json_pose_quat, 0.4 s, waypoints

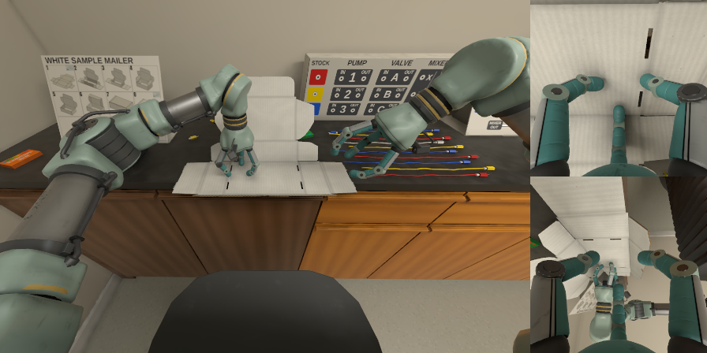R 440 -197 122, 13 57 -81, -83 51 23, 58, tips 0 -37 147, 32 19 146, -32 18 147. L 529 77 15, 0 1 -100, -50 87 1, 51, tips 0 40 145, 27 -15 144, -27 -15 144. Base. Head 0 43. Camera 104 -1 379, 73 0 -68, 0 -100 0
{"right": {"position": [0.440, -0.197, 0.122], "rotation": [0.198, -0.433, 0.847, 0.236], "gripper": 0.058, "thumb": [0.000, -0.037, 0.147], "index": [0.032, 0.019, 0.146], "middle": [-0.032, 0.018, 0.147]}, "left": {"position": [0.529, 0.077, 0.015], "rotation": [0.001, -0.258, 0.966, 0.005], "gripper": 0.051, "thumb": [0.000, 0.040, 0.145], "index": [0.027, -0.015, 0.144], "middle": [-0.027, -0.015, 0.144]}, "base": [0.000, 0.000, 0.000], "head": [0.000, 0.751]}

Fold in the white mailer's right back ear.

{"right": {"position": [0.534, -0.213, 0.094], "rotation": [0.187, -0.279, 0.858, 0.390]}, "left": {"position": [0.529, 0.075, 0.000], "rotation": [-0.001, -0.258, 0.966, 0.000], "gripper": 0.064, "thumb": [0.000, 0.040, 0.146], "index": [0.034, -0.020, 0.147], "middle": [-0.034, -0.020, 0.147]}}
